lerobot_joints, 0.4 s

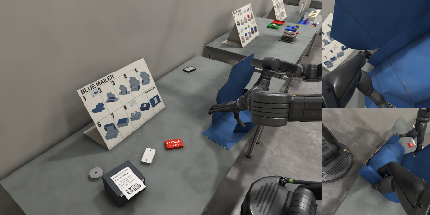R joints 41 36 -45 110 72 -86 -39, 383 -118 814, 1 -15 -99, -3 99 -15, 8, tips 13 37 126, 23 61 127, 4 57 121, -13 58 120, -27 63 110. L joints 101 47 -123 120 39 -57 89, 456 172 836, -1 0 -100, -99 10 1, 96, tips 15 37 105, 21 -130 106, 4 -130 108, -12 -131 104, -31 -125 83. Torso joints 269. Base. Camera 197 1049 1550, 48 -64 -60, -79 -61 1
{"right_j1.pos": 40.8, "right_j2.pos": 36.5, "right_j3.pos": -44.7, "right_j4.pos": 109.9, "right_j5.pos": 71.9, "right_j6.pos": -86.2, "right_j7.pos": -39.0, "right_grip.pos": 8, "right_thumb_x.pos": 13.1, "right_thumb_y.pos": 36.6, "right_thumb_z.pos": 125.7, "right_index_x.pos": 23.2, "right_index_y.pos": 61.4, "right_index_z.pos": 127.4, "right_middle_x.pos": 3.6, "right_middle_y.pos": 57.4, "right_middle_z.pos": 121.1, "right_ring_x.pos": -12.7, "right_ring_y.pos": 57.6, "right_ring_z.pos": 120.4, "right_little_x.pos": -27.5, "right_little_y.pos": 63.3, "right_little_z.pos": 109.6, "left_j1.pos": 101.2, "left_j2.pos": 47.2, "left_j3.pos": -122.8, "left_j4.pos": 120.5, "left_j5.pos": 39.1, "left_j6.pos": -56.7, "left_j7.pos": 89.4, "left_grip.pos": 100, "left_thumb_x.pos": 15.0, "left_thumb_y.pos": 37.1, "left_thumb_z.pos": 105.2, "left_index_x.pos": 21.2, "left_index_y.pos": -129.8, "left_index_z.pos": 106.3, "left_middle_x.pos": 3.9, "left_middle_y.pos": -130.1, "left_middle_z.pos": 108.3, "left_ring_x.pos": -12.4, "left_ring_y.pos": -130.5, "left_ring_z.pos": 104.3, "left_little_x.pos": -30.9, "left_little_y.pos": -125.1, "left_little_z.pos": 83.2, "t1.pos": 268.7, "forward.pos": 0.0, "left.pos": 0.0, "turn_left.pos": 0.0}

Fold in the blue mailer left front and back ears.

{"right_j1.pos": 40.7, "right_j2.pos": 36.2, "right_j3.pos": -44.9, "right_j4.pos": 109.6, "right_j5.pos": 71.7, "right_j6.pos": -86.0, "right_j7.pos": -39.3, "right_grip.pos": 0, "right_thumb_x.pos": 13.2, "right_thumb_y.pos": 61.6, "right_thumb_z.pos": 116.2, "right_index_x.pos": 22.0, "right_index_y.pos": 55.7, "right_index_z.pos": 125.3, "right_middle_x.pos": 4.2, "right_middle_y.pos": 51.4, "right_middle_z.pos": 118.5, "right_ring_x.pos": -12.7, "right_ring_y.pos": 57.4, "right_ring_z.pos": 120.3, "right_little_x.pos": -27.4, "right_little_y.pos": 63.3, "right_little_z.pos": 109.7, "left_j1.pos": 99.7, "left_j2.pos": 46.7, "left_j3.pos": -122.7, "left_j4.pos": 120.9, "left_j5.pos": 37.8, "left_j6.pos": -57.6, "left_j7.pos": 91.0, "left_grip.pos": 100, "left_thumb_x.pos": 16.2, "left_thumb_y.pos": 35.4, "left_thumb_z.pos": 106.6, "left_index_x.pos": 20.9, "left_index_y.pos": -129.7, "left_index_z.pos": 106.6, "left_middle_x.pos": 3.8, "left_middle_y.pos": -130.1, "left_middle_z.pos": 108.2, "left_ring_x.pos": -12.3, "left_ring_y.pos": -130.8, "left_ring_z.pos": 104.4, "left_little_x.pos": -30.9, "left_little_y.pos": -125.5, "left_little_z.pos": 83.5, "t1.pos": 268.3, "forward.pos": 0.0, "left.pos": 0.1, "turn_left.pos": 0.0}
